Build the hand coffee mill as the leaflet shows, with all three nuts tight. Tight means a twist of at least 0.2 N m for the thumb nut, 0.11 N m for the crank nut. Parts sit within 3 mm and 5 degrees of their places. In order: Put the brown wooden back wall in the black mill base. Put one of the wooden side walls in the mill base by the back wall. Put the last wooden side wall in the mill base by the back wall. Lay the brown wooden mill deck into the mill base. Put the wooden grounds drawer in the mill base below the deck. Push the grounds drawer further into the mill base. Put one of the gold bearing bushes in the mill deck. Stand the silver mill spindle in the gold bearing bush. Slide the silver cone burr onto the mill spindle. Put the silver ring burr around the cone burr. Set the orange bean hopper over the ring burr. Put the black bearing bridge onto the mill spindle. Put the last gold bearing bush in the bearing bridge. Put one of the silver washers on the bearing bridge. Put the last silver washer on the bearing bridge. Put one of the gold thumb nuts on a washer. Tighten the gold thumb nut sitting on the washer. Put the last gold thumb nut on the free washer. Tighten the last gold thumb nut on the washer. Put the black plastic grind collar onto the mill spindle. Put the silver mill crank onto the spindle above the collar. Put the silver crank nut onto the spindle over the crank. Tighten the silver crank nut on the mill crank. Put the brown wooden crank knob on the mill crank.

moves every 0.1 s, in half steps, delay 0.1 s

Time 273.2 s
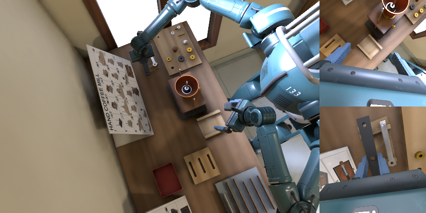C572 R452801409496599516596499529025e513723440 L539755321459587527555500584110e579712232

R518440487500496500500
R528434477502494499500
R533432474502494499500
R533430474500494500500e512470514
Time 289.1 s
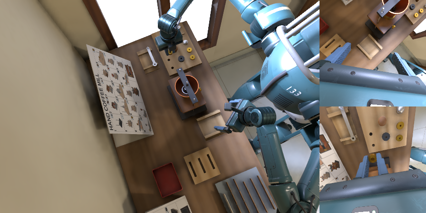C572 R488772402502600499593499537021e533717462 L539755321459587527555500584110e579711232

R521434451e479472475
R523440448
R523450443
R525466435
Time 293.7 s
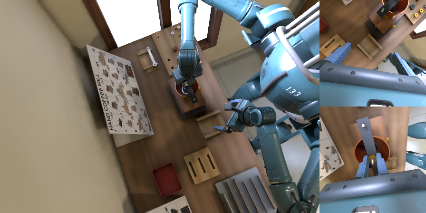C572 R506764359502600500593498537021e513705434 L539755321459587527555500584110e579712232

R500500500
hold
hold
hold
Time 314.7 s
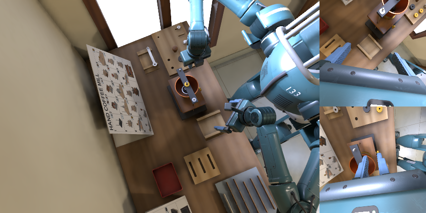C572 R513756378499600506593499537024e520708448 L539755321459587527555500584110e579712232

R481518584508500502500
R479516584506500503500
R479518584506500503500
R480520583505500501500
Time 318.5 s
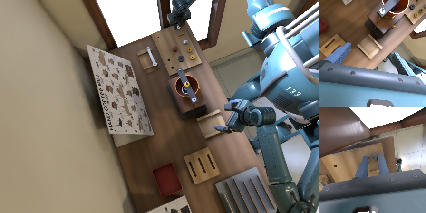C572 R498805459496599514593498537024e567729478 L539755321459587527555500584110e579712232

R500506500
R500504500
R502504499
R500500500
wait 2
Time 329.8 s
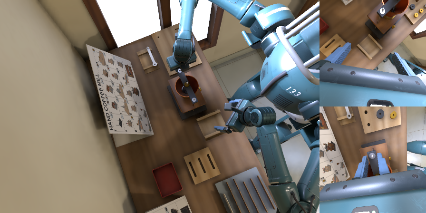C572 R499761377496599513593499537025e517710443 L539756321459587527555500584110e579712232

R517498546497500499505
R520520555494500497500
R524538562493500495508
R527548563493500495500
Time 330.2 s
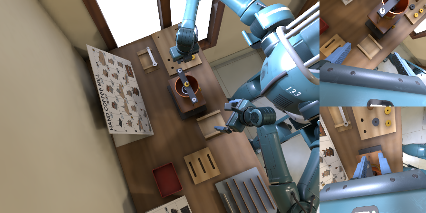C572 R503763388497599510593499537034e523713453 L539755321459587527555500584110e579712232

R527548559492500498504
R527548559491500496500
R526548557491500496503
R525548552492500498500
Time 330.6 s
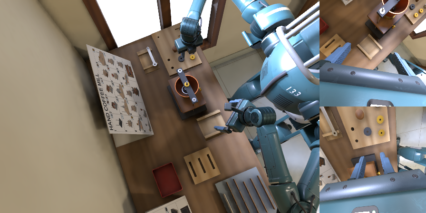C572 R509773401500600503593499537042e538720466 L539755321459587527555500584110e579712232

R524550546494500497500
R515554535
R509560520
R505562513
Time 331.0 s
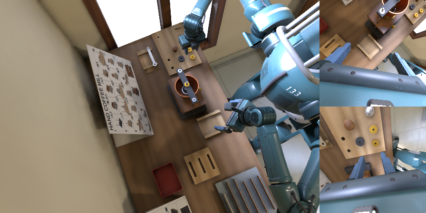C572 R513785410502600500593498537042e552724473 L539755321459587527555500584110e579712232

R505560513
R507552512
R507542508
R503532505
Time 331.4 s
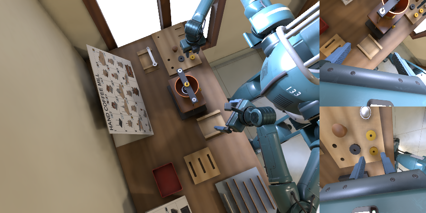C572 R514797412502600500593498537042e553725474 L539755321459587527555500584110e579712232

R502528503
R501524502
R502522499
R500516500
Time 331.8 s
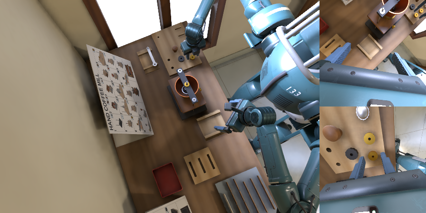C572 R515803413502600500593498537042e552725474 L539755321459587527555500584110e579712232

R500510500
R500504500
hold
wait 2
R500502500498500501497
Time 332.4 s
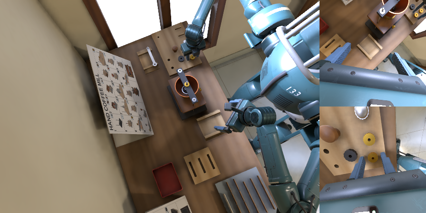C572 R515805413502600500593498537042e552725473 L539755321459587527555500584110e579712232

R500504500
R500508500500500500497
R499508498
R501506497
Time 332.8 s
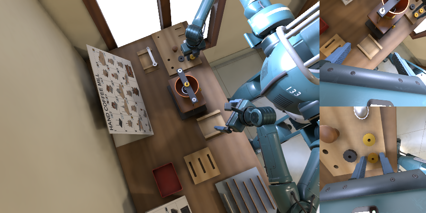C572 R515807413502600499593499537036e552725473 L539755321459587527555500584110e579712232

R502504499
R503504501
hold
R500500500500500500503
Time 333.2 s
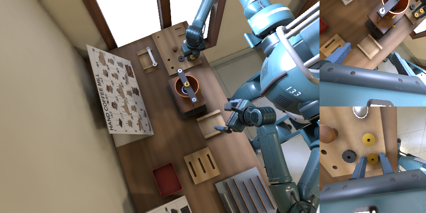C572 R515808413502600499593499537036e551725473 L539755321459587527555500584110e579712232

hold
R500500500500500500497
hold
hold
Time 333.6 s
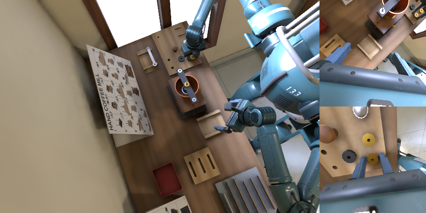C572 R515808413501600499593499537036e551725473 L539755321459587527555500584110e579712232

R500500500500500500493
hold
R500500500500500500493
hold
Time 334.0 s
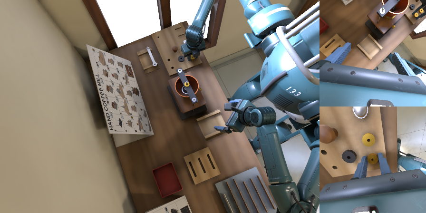C572 R515808413501600499593499537027e551725473 L539755321459587527555500584110e579712232

hold
R500500500500500500493
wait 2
R500496500
R500492500
R500484500
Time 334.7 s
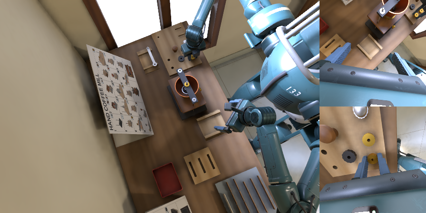C572 R515807413502600499593499537026e551725473 L539755321459587527555500584110e579712232

R498478501
R497470499
R499462498
R496448493
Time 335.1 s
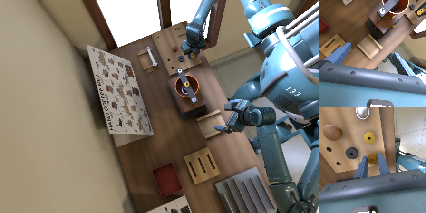C572 R515801413501600499593499537026e553725474 L539755321459587527555500584110e579712232

R492438491
R492432491
R495432487
R493430483
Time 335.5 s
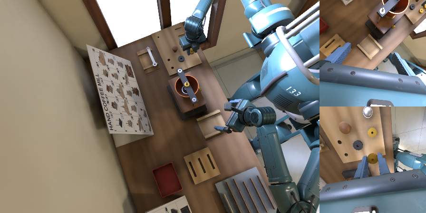C572 R513788411501600499593499537026e554724474 L539756321459587527555500584110e579712232

R490432478
R485440462
R482452448
R481456442e433474463 Le502500499
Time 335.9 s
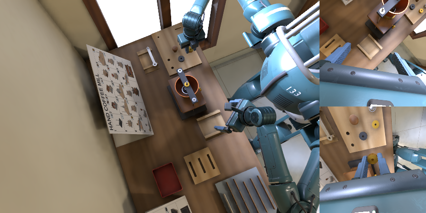C572 R511774404501600499593499537026e548723472 L539755321459587527555500584110e579712232

R479456443
R477454444501500502500
R478458441
R476462442
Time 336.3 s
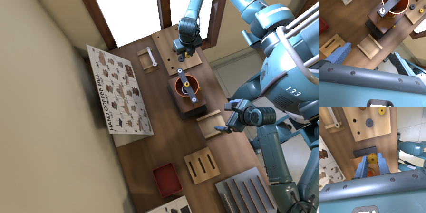C572 R506764391501600500593499537026e534717463 L539755321459587527555500584110e579712232

R476468447
R479478455
R480490461
R481498467
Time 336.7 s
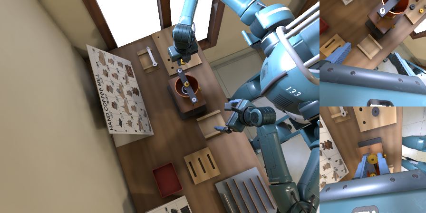C572 R501758381501600500593499537026e524712453 L539755321459587527555500584110e579712232

R485502474
R492508486
R498514497
R499514503
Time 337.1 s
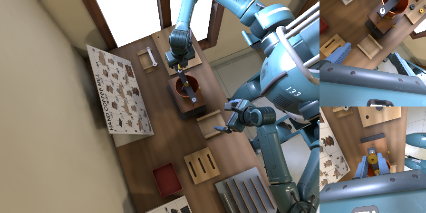C572 R499759376501600500593499537026e520711448 L539755321459587527555500584110e579712232

R498510501
R500506500
R500504500
hold
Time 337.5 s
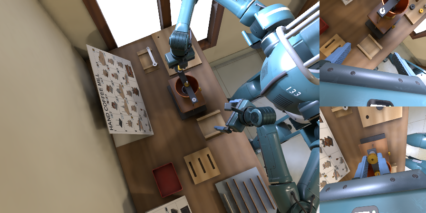C572 R499761376501600500593499537026e520712448 L539755321459587527555500584110e579712232

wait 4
R500500500
R499502498
hold
R499502498
R500502500
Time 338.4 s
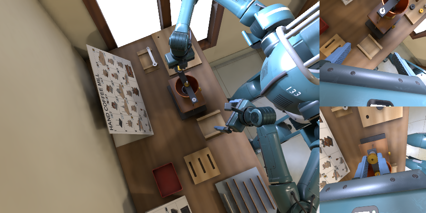C572 R499762376501600500593499537026e520712448 L539755321459587527555500584110e579712232

R500504500
hold
R500504500
hold
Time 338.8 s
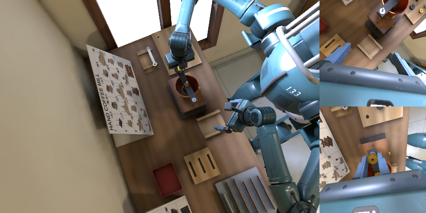C572 R498762376501600500593499537026e520712448 L539755321459587527555500584110e579712232

R498502501
R498502501
R500504500
hold
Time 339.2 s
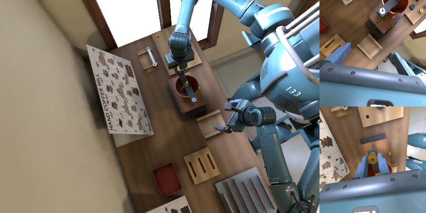C572 R498763376501600500593499537026e520712448 L539755321459587527555500584110e579712232

R499506498
hold
R499502498
R499502498
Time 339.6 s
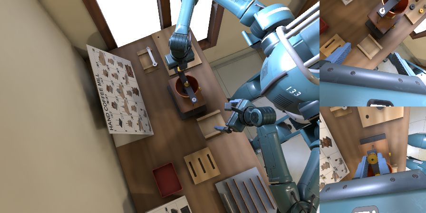C572 R498764376501600500593499537026e520713448 L539755321459587527555500584110e579712232

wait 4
R500500500
hold
R499502498
hold
R500504500
hold
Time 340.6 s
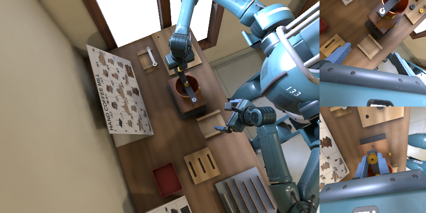C572 R498764376501600500593499537026e519713448 L539755321459587527555500584110e579712232

R500504500
hold
R499502498
R499504498
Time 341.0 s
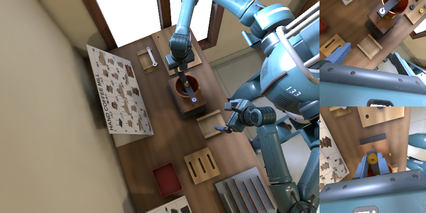C572 R499765376501600500593499537026e520713448 L539755321459587527555500584110e579712232

hold
R500500500
R499500498
hold
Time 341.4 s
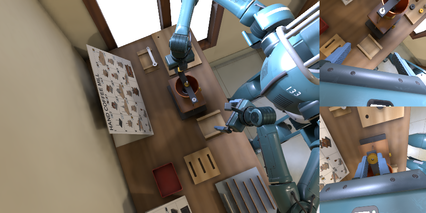C572 R499765376501600500593499537026e520713448 L539756321459587527555500584110e579712232

hold
hold
hold
R501500497
hold
hold
R502502499
hold
hold
R502500499
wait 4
R502500499499498498507
hold
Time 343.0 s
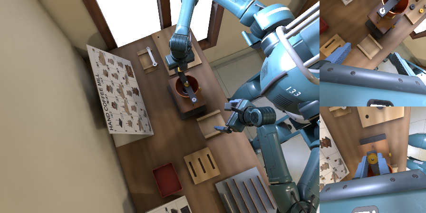C572 R499765376501600500593499537026e520713448 L539755321459587527555500584110e579712232

R502500499500500500500
hold
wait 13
R502500499500508500500
R502500499500520500500
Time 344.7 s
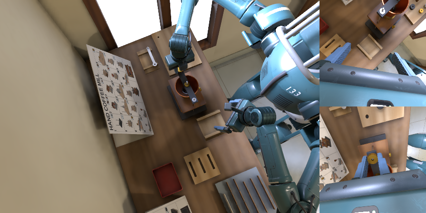C572 R499765376501600500593499537026e520713448 L539756321459587527555500584110e579712232

R502500499500528500500
R502500499500530500500
R502500499500530500500
R502500499500532500500
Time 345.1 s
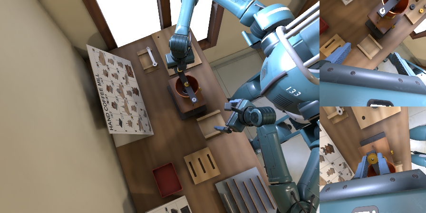C572 R499765376501600500598499520026e520713448 L539756321459587527555500584110e579712232

R502500499500532500500
R503500501500532500500
R503500501500532500500
R503500501500530500500
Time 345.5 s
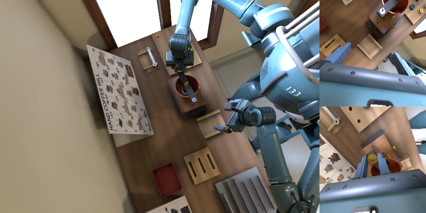C572 R499765376501600499600499497026e520714448 L539756321459587527555500584110e579712232

R502500499500530500500
R502500499500532500500
R502500499500532500500
R502500499500532500500
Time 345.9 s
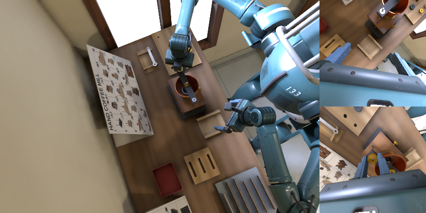C572 R498765376501600499597499474026e520714448 L539755321459587527555500584110e579712232

R502500499500532500500
R502500499500530500500
R502500499500530500500
R502500499500532500500
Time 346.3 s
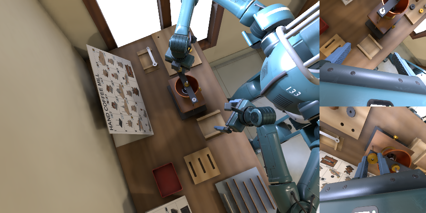C572 R498765376501600499588499453026e520714448 L539756321459587527555500584110e579712232

R502500499500526500500
hold
hold
hold
